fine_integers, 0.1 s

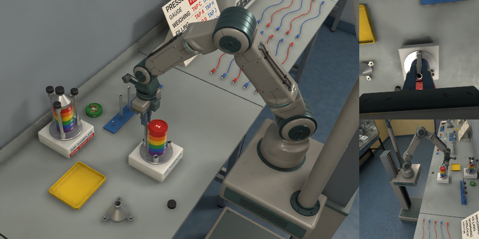R 517 135 193, 0 0 -100, 1 -100 0, 11. Base. Camera -51 996 1249, 32 -63 -71, -85 -52 8
51651,13537,19293,-31410,-143,45,1118,0,0,0

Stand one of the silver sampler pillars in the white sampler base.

51657,13551,18982,-31409,-142,45,0,0,6,4
